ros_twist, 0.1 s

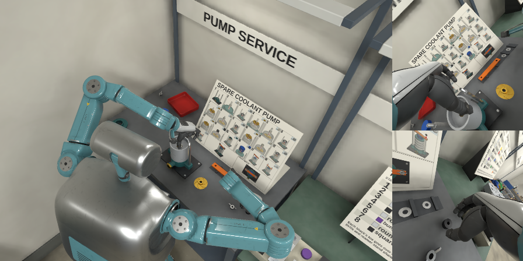R 387 -400 43, 0 0 -100, 25 -97 0, 44, tips 15 18 124, 24 76 126, 7 77 125. L 454 -55 214, -1 -5 -100, -89 45 -1, 45, tips 15 -3 125, 15 -82 116, 6 -44 74. Base. Camera -255 -453 1240, 58 30 -76, 48 -88 3

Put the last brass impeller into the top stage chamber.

right_twist: {linear: {x: 0.000, y: 0.000, z: 0.000}, angular: {x: 0.00, y: 0.00, z: 0.00}}
right_gripper: {position: 0.044}
right_thumb: {thumb_x: 0.000, thumb_y: 0.000, thumb_z: 0.000}
right_index: {index_x: 0.000, index_y: 0.000, index_z: 0.000}
right_middle: {middle_x: 0.000, middle_y: 0.000, middle_z: 0.000}
left_twist: {linear: {x: -0.053, y: -0.127, z: -0.023}, angular: {x: -0.02, y: 0.03, z: -0.02}}
left_gripper: {position: 0.041}
left_thumb: {thumb_x: 0.006, thumb_y: -0.026, thumb_z: -0.037}
left_index: {index_x: 0.000, index_y: 0.000, index_z: 0.000}
left_middle: {middle_x: 0.000, middle_y: 0.000, middle_z: 0.000}
cmd_vel: {linear: {x: 0.000, y: 0.000}, angular: {z: 0.00}}
